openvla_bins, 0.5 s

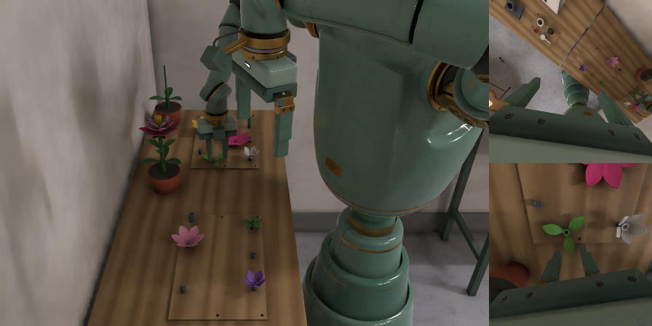R -81 -24 1467, -1 82 57, 97 -12 19, 35. L 25 -51 732, -1 83 56, -44 -51 74, 110. Base. Camera 858, 1 -83 -56

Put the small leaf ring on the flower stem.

129 145 140 128 128 128 81 128 128 128 128 128 128 255 128 128 128
